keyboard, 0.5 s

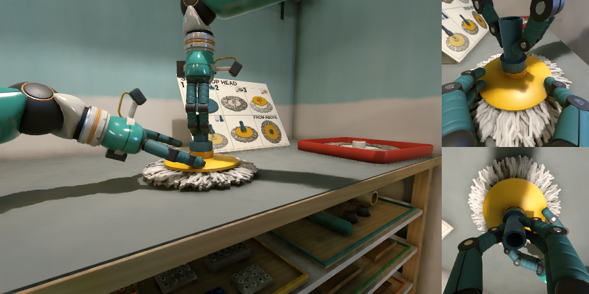R -42 23 443, 0 100 0, -5 0 -100, 15, tips 0 -19 144, 12 13 145, -12 13 145. L -74 73 419, 78 36 52, 52 9 -85, 100, tips 0 59 145, 12 -58 147, -12 -60 146. Base. Camera 119, 0 14 99, 100 0 0

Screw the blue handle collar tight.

R> r6 w2 e2 x15 L> x1
